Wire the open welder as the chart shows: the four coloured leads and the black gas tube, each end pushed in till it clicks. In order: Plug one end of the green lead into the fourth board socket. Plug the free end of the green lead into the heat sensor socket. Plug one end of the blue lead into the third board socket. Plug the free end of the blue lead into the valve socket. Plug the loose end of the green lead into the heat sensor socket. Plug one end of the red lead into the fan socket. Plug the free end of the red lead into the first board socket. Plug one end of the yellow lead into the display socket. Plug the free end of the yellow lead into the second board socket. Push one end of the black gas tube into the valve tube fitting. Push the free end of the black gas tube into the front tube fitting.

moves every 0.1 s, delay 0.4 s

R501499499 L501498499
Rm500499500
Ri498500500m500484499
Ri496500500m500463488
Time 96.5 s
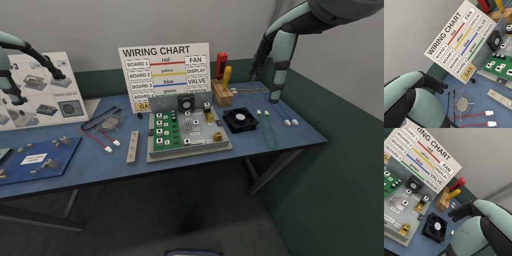C547 R533526305500600500503500600081t513490603i518589604m503589605e604501265 L424529308500600500498500400081t513510603i518411604m503410605e375523244

Ri496500500m501453468
Ri497500500m502465463
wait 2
Rm500499494
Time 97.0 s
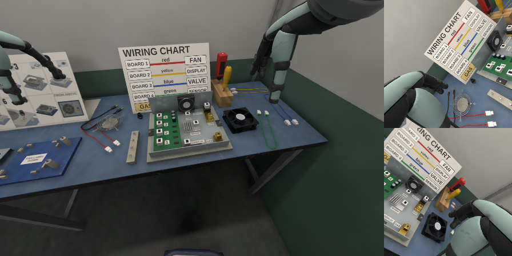C547 R533526305500600500502500600068t513490603i514589604m504552592e604501265 L424529308500600500498500400081t513510603i518411604m503410605e375523244

Rm500500496
Rm500500497 Lm500501500
Li498500500m500516499
Li497500500m500537488
Li496500500m501547468
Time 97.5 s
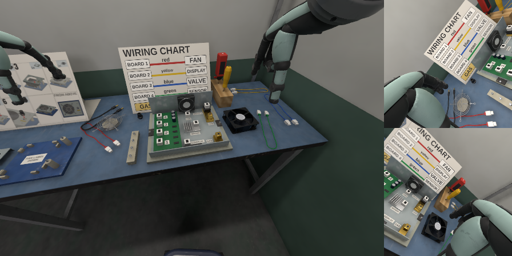C547 R533526305500600500502500600061t513489603i513589604m505536564e604501265 L424529308500600500498500400081t513510603i518411604m503410605e375523244

Li497500500m502535463
hold
Li499500500
Lm500501494
Li500501500m500500496
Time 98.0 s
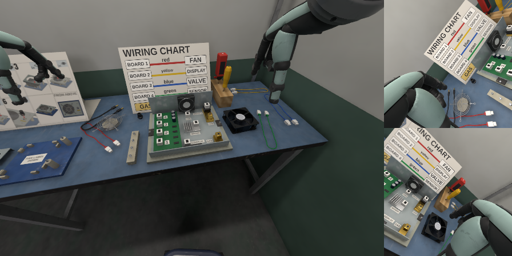C547 R533526305500600500502500600061t513489603i513589604m505536563e604501265 L424529308500600500498500400063t513510603i514411604m504459577e375523244

L504496498501503501500t500495501i500505501m500500497
L510492499501507502500
L517488499501511503500t500490501i500508501
L522484499502515504500i500508500
L525485498502517504500t500490500i500511500
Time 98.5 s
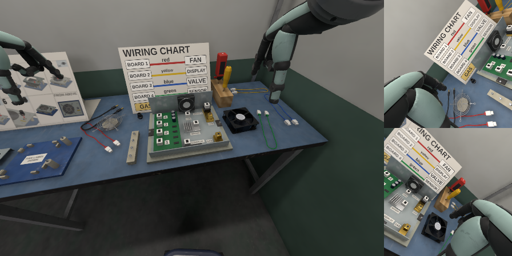C547 R533526305500600500502500600061t513489603i513589604m505536563e604501265 L425529308500600500496500400058t513509604i513414604m505463563e375523244

L525488498502517504500t500496500i500505500
L524490498503517504500t500496500i500505500
L524492497504517504500t500499500
L524495497504516504500t500488500i500512500m500500498
L523497497504516505500t500499500i500501500m500500499
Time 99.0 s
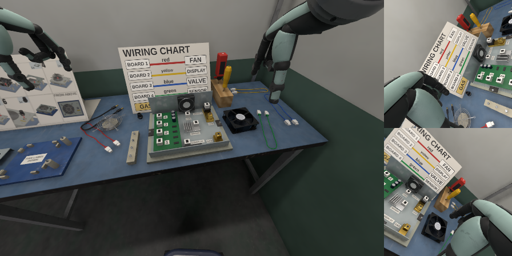C547 R533526305500600500502500600061t513489603i513589604m505536563e603501265 L436522308493600504469502405039t513497605i513426605m505464563e380523256

L522497497504517504500t500496500i500504500e513507521
L523498497504517504500t500502500i500495500m500500501e514509522
L523501497504516504500
L523503497505516504500
L522503497505517504500
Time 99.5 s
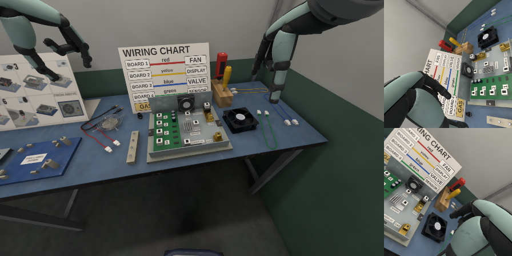C547 R533526305500600500502500600061t513489603i513589604m505536563e603501265 L449520308487598515440504420031t513492605i513432605m505464562e386525267

L522505497505516503500
L522507497506516503500
L522508498506516503500e517519519
L521510499506516503500e519522519
L521512499507516503500e518524517
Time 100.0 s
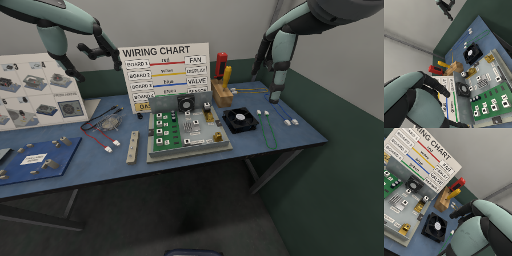C547 R533526305500600500502500600061t513489603i513589604m505536563e603501264 L461523308486595528418505443033t513492605i513429605m505464562e393529276

L521514497507516504500e518524515
L522516497507516504500e520528515
R500498498 L522518497507516503500
L521521497507516502500
L519520497506514502500
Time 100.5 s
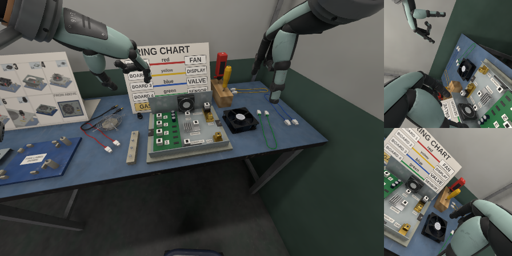C547 R533526304500600500502500600061t513489603i513589604m505536563e603500264 L473529308491590543404504472033t513492605i513429605m505464562e402539285

L515516497505511502500
L510509498504507501500
hold
hold
hold
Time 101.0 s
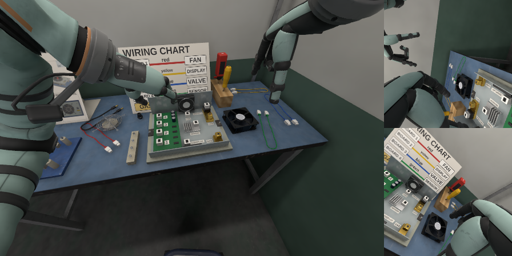C547 R533526304500600500502500600061t513489603i513589604m505536563e603500264 L484540308500583555400501499033t513492605i513429605m505464562e412554290

hold
hold
L500498498
L499497498
hold
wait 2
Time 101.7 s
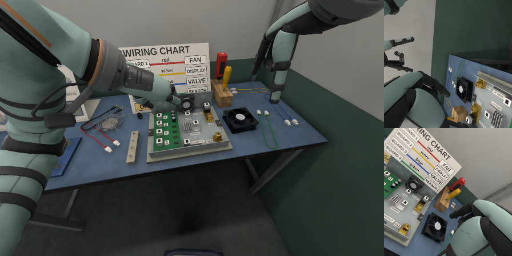C547 R533526304500600500502500600061t513489603i513589604m505536563e603500264 L485541307501582557400501501033t513492605i513429605m505464562e413556290

R502501501499502501500
R509509509496511503500
R521524522492526505500e501506504
R538540534489543507500e503508504
R556554538489556506500e505512505
R573565534490566502500e506514505 L501499499
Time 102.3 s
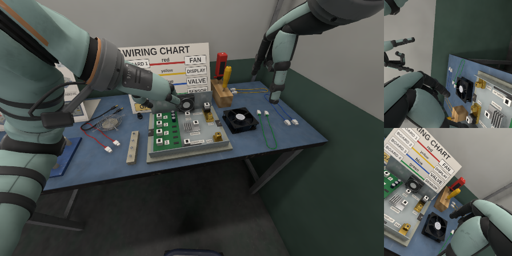C547 R534527305499600498506502600061t513489603i513589604m505536563e604501265 L485541308501582557400501501033t513492605i513429605m505464562e413556291

R587569524494570496500e507516505
R592564510498567489500e507515504
R587553497500559485500e506513503
R572539489502546484500e505511502
R548523489502529487500e502507502
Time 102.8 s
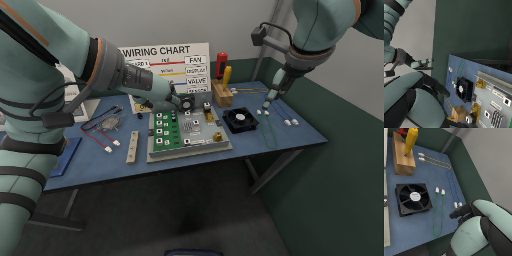C547 R562555323481598489585522548061t513489603i513589604m505536563e607508266 L485541307501582557400501501033t513492605i513429605m505464562e413555290

R522509493501514493500e499503503
hold
R500498499
hold
hold
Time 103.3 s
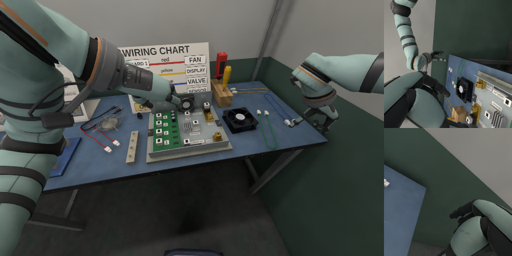C547 R600578322498600499594501467061t513489603i513589604m505536563e610512266 L485540307501582557400501501033t513492605i513429605m505464562e413555290

hold
R499498498
R499496498
R499496498
hold
hold
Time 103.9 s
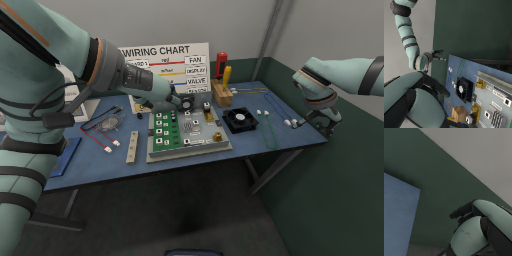C547 R601578322500600499594500465061t513489603i513589604m505536563e610512266 L485541307501582557400501501033t513492605i513429605m505464562e413556290

hold
R500496499 L499496498e498496498
R500490498501500500500e496491501 L499489498e487481493
R499483497e494483499 L499483497501501500500e481469487
R499477497e492479499 L499478496e482464483
R499473497e491476500 L499474497e485461483
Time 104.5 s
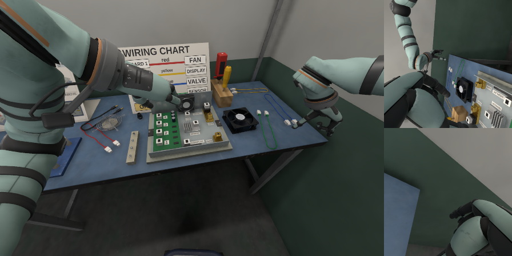C547 R601577322500600499594500465061t513489603i513589604m505536563e610512266 L485540307501582557400500501033t513492605i513429605m505464562e412555290

R499473498e491476500 L499474498500500500500e489464485
R500478499e492479500 L500478499e493472487
R500479500e491478500 L500478500e494473487
R500479500501500500500e491478500 L500479500e495473488
R500480499e492481500 L499481499e496477490
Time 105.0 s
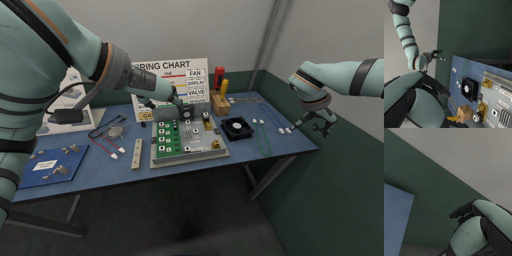C544 R601577328500600500594501465061t513489603i513589604m505536563e607512271 L485541314501582558400500502033t513492605i513429605m505464562e403546289

R499482499e493484501 L499482499e497480491
R500481499e493483501 L500480499e498478491
R500479499e492480501 L500479499e498476491
R500480499e492481501 L500480499e498476491
R499480499e492481501 L500480499e498476491
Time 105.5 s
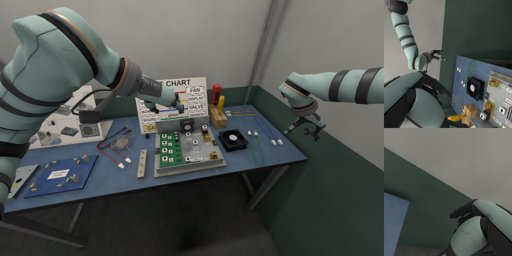C540 R601581336500600501594501465061t513489603i513589604m505536563e604514277 L485544321501582557400500502033t513492605i513429605m505464562e401545290

R499478499e491480501 L499479500e498474491
R500479499e491481501 L499479500e498475492
R500482499500500500500e492484502 L500481500e499478493
R500484500e492485502 L500483500e499478493
R500487500e493487503 L500487500499500500500e498480493
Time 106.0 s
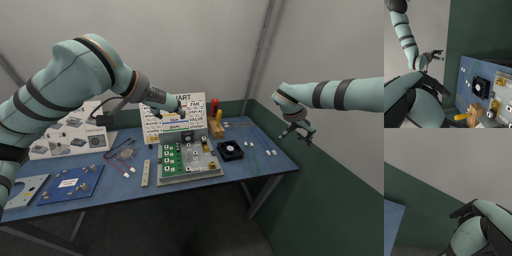C537 R601584343500600501594501465061t513489603i513589604m505536563e600516283 L486547329501582557400500502033t513492605i513429605m505464562e400544292

R499493499e494492503 L500493499e498487495
R500496499500500500500 L499497499e500494498
R500499499
L500498500
hold
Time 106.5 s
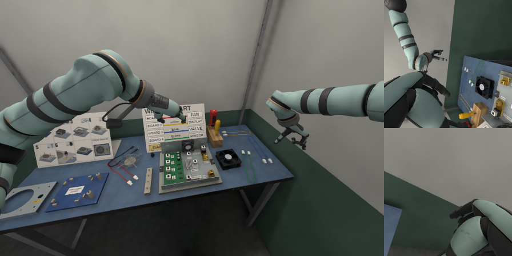C535 R601588348499600500594501465061t513489603i513589604m505536563e597519288 L486551334501582557400500502033t513492605i513429605m505464562e399543293

hold
B503499502
B512494511
B526488523
R502502504499500500500 B538483533
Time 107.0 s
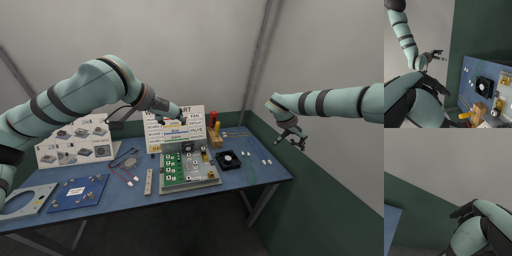C535 R602589348500600500594500465061t513489603i513589604m505536563e597519288 L486552334501583556400500502033t513492605i513429605m505464562e399544293

B546480540
R503502506 B550478543
B548479541
B540482535
B529487525
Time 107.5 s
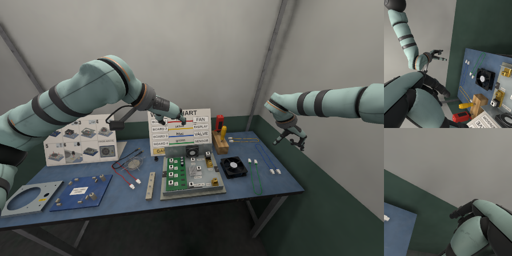C535 R602589349500600500594500465061t513489603i513589604m505536563e597520291 L486552335502582557400500502033t513492605i513429605m505464562e399544295

B515493514
hold
hold
hold
hold
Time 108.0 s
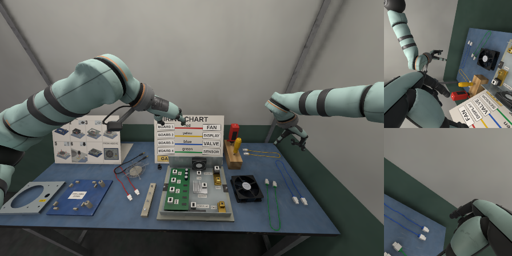C535 R601589347500600499594500465061t513489603i513589604m505536563e596518285 L485552333501583556400500502033t513492605i513429605m505464562e397543290

hold
hold
hold
hold
hold
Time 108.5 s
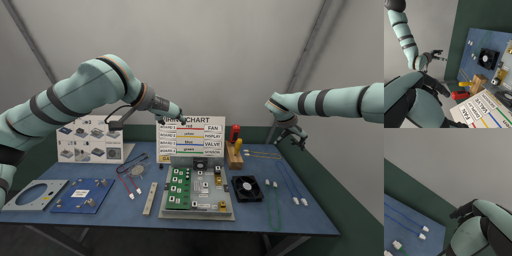C535 R601589349500600499594500465061t513489603i513589604m505536563e597519289 L486552335501583556400500502033t513492605i513429605m505464562e399544294

R499500498
R500510500500500499500t500506501i500495501
R500520500500499498500t500511501i500489501
R500532499t500512501i500487501
R500542498t500512500i500488500
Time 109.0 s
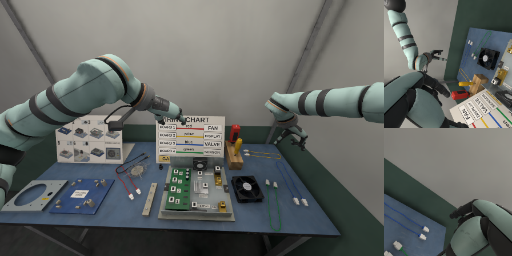C535 R601589348500600500594500465061t513489603i513589604m505536563e597519289 L486551334501582557400500502033t513492605i513429605m505464562e399544294

R500545497501500500500t500510501i500490501m500500499
R501545497t500501500i500498500
R500545498t500503500i500497500
R499546498501500501500t501517498i501484498m500500499
R500547498t500499500i499500500m500500501
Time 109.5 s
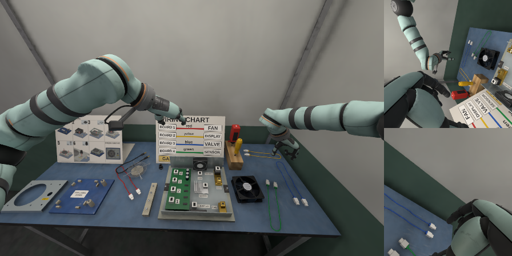C535 R602609348502600500594498465036t513506605i513572605m505536562e597530293 L486552334501583556400500502033t513492605i513429605m505464562e399544293

R501545498t500497500m500500501
R501538498500500501500i499509500
R500528499
R499514499501500500500
R500503499
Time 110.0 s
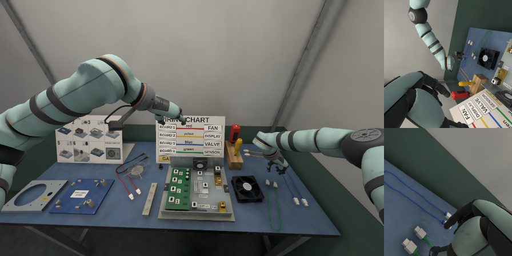C535 R602635348501600500594499465029t513510605i513567606m505536562e595548297 L486552334501583556400500502033t513492605i513429605m505464562e399544293

hold
hold
R500502500t500503500i501497500
R500507501500501500500i501496500 L500499499
R500511501t500510499i501490500m500500498
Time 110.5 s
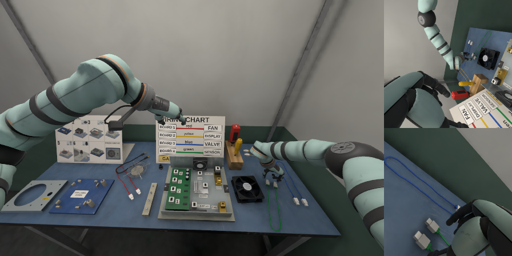C535 R602644348500600500594500465034t513508605i512571605m505536563e593555298 L486552334501582557400500502033t513492605i513429605m505464562e399544293

R500513501501501500500t500503500i500496500m500501500
R499513501t500504500i500495500
R500511501t500503500i500496500m500500501
R500509500t500504500
R500508500t500504500
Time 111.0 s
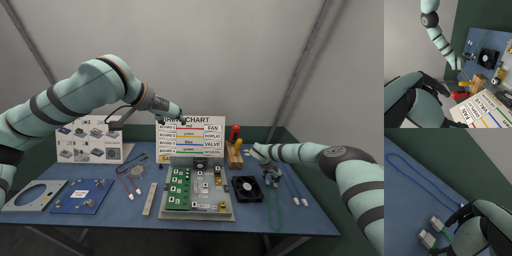C535 R602649349500600500593500464023t513514604i513563605m505537562e591560298 L486552334501583556400500502033t513492605i513429605m505464562e399544293

R500506499t500504499i500496499m500500499
R500504499t500510498i500490498m500500498
Rt500501500i499500500m500500501
Rt500507499i500495499m500500499
Rt500499501i500502501m500500501
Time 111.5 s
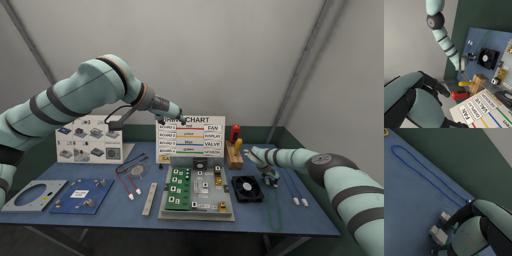C535 R602655350500600500593500463017t513518604i513559605m505537562e588566299 L486552334501583556400500502033t513492605i513429605m505464562e399544293

Rt500502501i500498501
Rt500502501
Rt500503500i500497500
Rt500505500i500496500
Rt499505500i500495500
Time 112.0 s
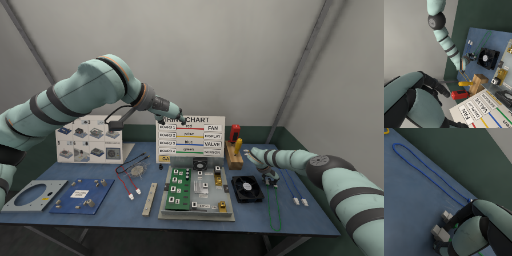C535 R602655350500600500593500463009t513524604i513554605m505536562e588567299 L486552334501582557400500502033t513492605i513429605m505464562e399544293

R499499498t499500500i500497500
R499499498500501501500t500506498i501493498m500500499
Rt501513495i502486495m500500497
R499498498500500500500t502519492i503482492
Rt502518493m500500497
R500498499t502519493i503482493m500500497
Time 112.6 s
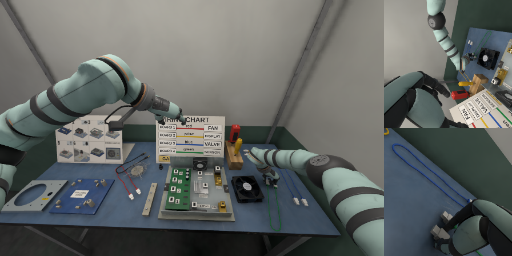C535 R602655350500600500593500463006t513526605i513553606m505537562e588566299 L486552334501583556400500502033t513492605i513429605m505464562e399544293

hold
R500497499m500500497
hold
R499496499
R499493499m500500498
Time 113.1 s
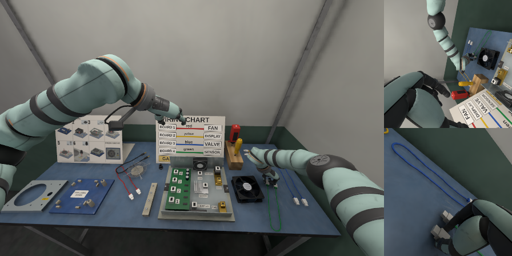C535 R602655349500600500593500463003t513528604i513551605m505537558e588566299 L486552334501583556400500502033t513492605i513429605m505464562e399544293

R500488498
R501482498
R500473499m500501498
R500464499
R500455498
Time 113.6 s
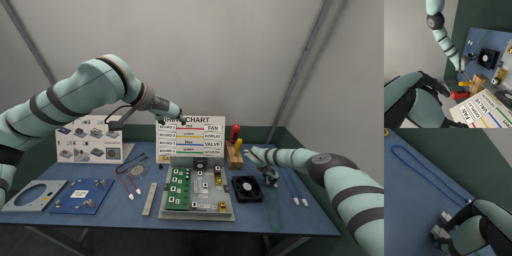C535 R602653349500600500593500463003t513529604i513551605m505537554e589564299 L486552334501583556400500502033t513492605i513429605m505464562e399544293

R499449497499501501500
R495448494499503502500
R491450491499505503500
R485453487498509504500
R480456483497512506500
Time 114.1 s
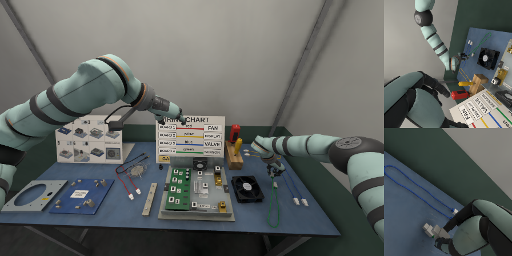C535 R602632349499600501593501463003t513529604i513551605m505538553e595547297 L486552334501583556400500502033t513492605i513429605m505464562e399544293

R478457482497514508500
R478458481496516508500
R483459483496516508500
R490460486497516509500
R492461488497516509500
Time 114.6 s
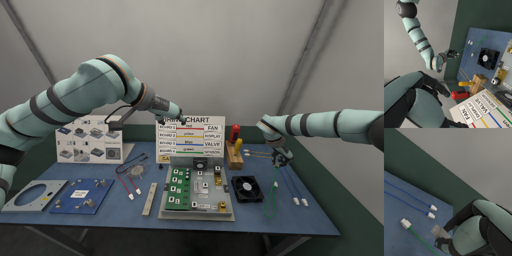C535 R593607342490599500584508447003t513529604i513551605m505538553e599529291 L486552334501583556400500502033t513492605i513429605m505464562e399544293

R491461489496516509500
R491462490497516509500
R489464490497517509500
R483465488497517509500
R476466486497516509500
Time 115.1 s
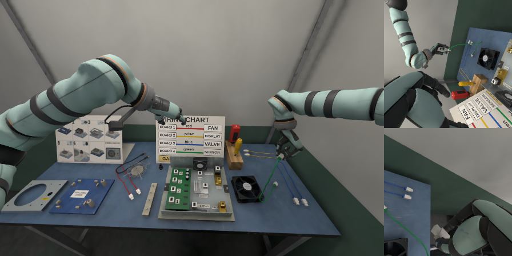C535 R586586335474597500562516423003t513529604i513551605m505538553e602519285 L486552334501583556400500502033t513492605i513429605m505464562e399544293

R473467486497516509500
R473468488497516509500
R472468489497516509500
R471469490497516509500
R472471491497516510500
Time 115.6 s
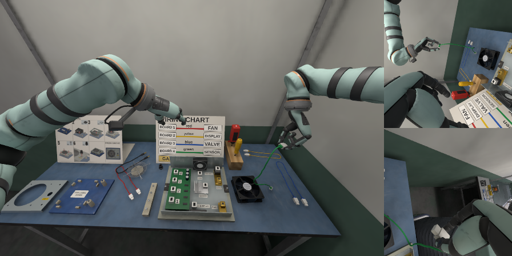C535 R575567329460591506532521408003t513529604i513551605m505538553e605513279 L486552335501583556400500502033t513492605i513429605m505464562e399544293

R472473493497516510500
R472474496497517509500
R471475498497517509500
R471477500497516510500
R472477502498516510500
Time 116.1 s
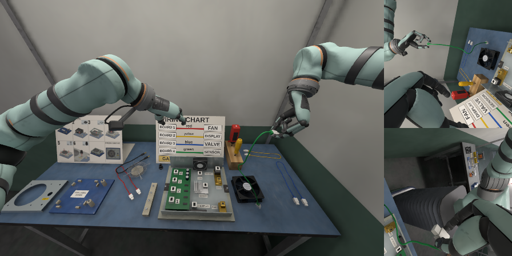C535 R560551325449584516500518402003t513529604i513551605m505538553e608512275 L486552335501583556400500502033t513492605i513429605m505464562e399544293

R471478504498517509500
R471479505498517509500
R471480507498516510500
R472481508498516510500
R478479507498514508500
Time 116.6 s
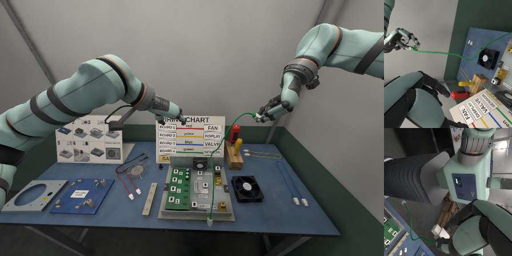C535 R544539326443577529467511406003t513529604i513551605m505538553e609512274 L486552335501583556400500502033t513492605i513429605m505464562e399544293

R484477505499510506500t503518493 L500500499
R487477506500506504500 L500510498501503502500
R488480509 L499521497501505503500
R489488511 L498531498501505502500
R489496511 L497538499501504501500
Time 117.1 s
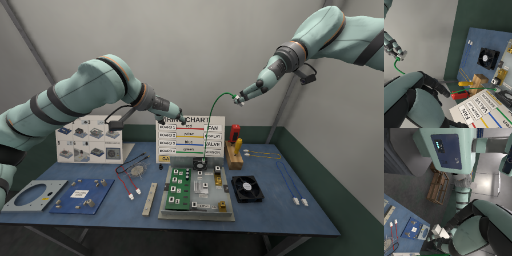C535 R531527330442570541443501418003t513529604i513551605m505538553e607510274 L486552335501583556400500502033t513492605i513429605m505464562e399544293

R488499511 L498541500501501500500
R489499509 L499540499500497498500
R494499504 L499533498499495497500
R498498500 L499525498498494498500
L500513498
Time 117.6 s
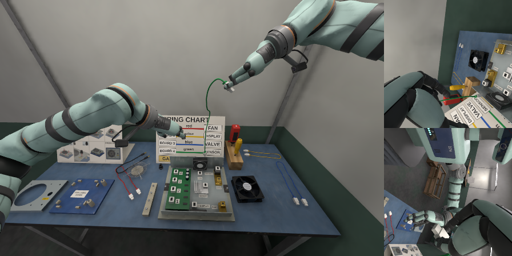C535 R525522337442570542441500419003t514529604i513551605m505538553e600509280 L485570335503581558400497509033t513492605i513429605m505464562e396556292

hold
Ri503481492
Rt501517494
L500499499
R500499498
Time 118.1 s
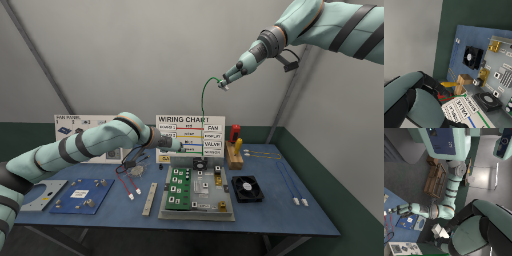C535 R523522338442569542441500419003t514529604i513551605m505538553e598509281 L485582334501583556400500502033t513492605i513429605m505464562e395564290

hold
hold
hold
hold
hold
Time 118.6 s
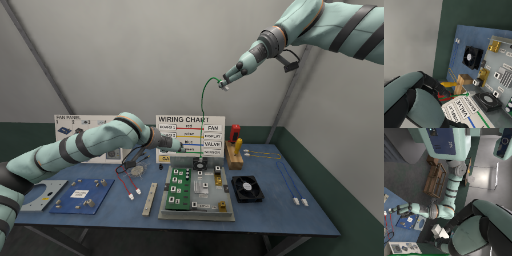C535 R523522338442569543441500419004t514528604i513551605m505538553e598509281 L485582334501583556400500502033t513492605i513429605m505464562e395564290

hold
hold
hold
hold
hold
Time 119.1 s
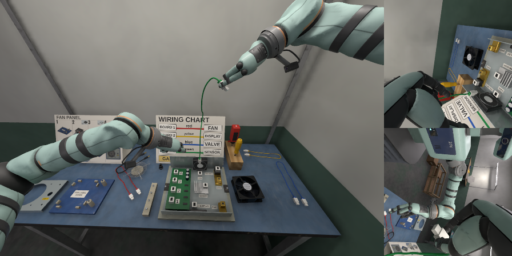C535 R523522338442569542441500419004t514528604i513551605m505538553e598509281 L485582334501583556400500502033t513492605i513429605m505464562e395564290

hold
hold
hold
hold
hold
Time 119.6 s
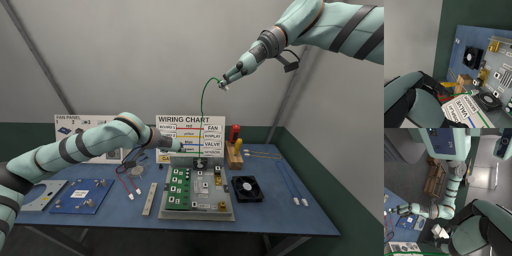C535 R523522338442569542441500419004t514528604i513551605m505538553e598509281 L485582334501583556400500502033t513492605i513429605m505464562e395564290

hold
hold
hold
hold
hold
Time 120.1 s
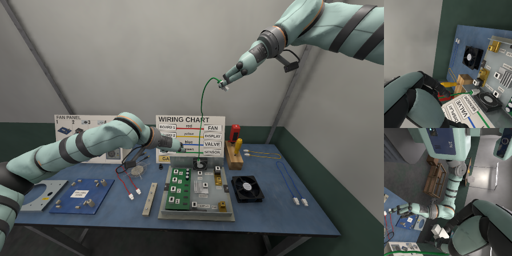C535 R523522338442569542441500419004t514528604i513551605m505538553e598509281 L485582334501583556400500502033t513492605i513429605m505464562e395564290

hold
hold
hold
hold
hold
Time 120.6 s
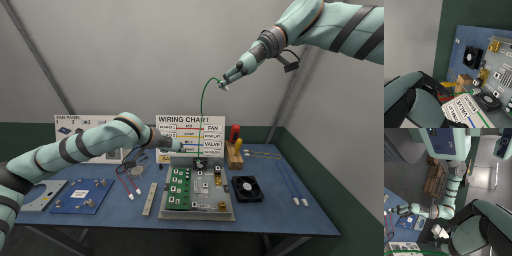C535 R523522338442569542441500419004t514528604i513551605m505538553e598509281 L485582334501583556400500502033t513492605i513429605m505464562e395564290

hold
hold
hold
hold
hold
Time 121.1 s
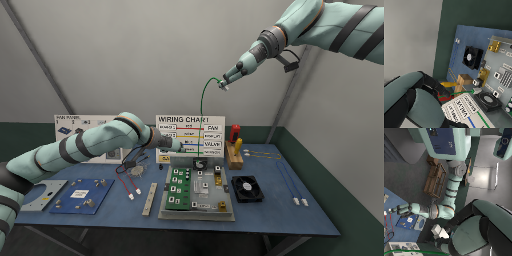C535 R523522338442569542441500419004t514528604i513551605m505538553e598509281 L485582334501583556400500502033t513492605i513429605m505464562e395564290

hold
hold
hold
hold
hold
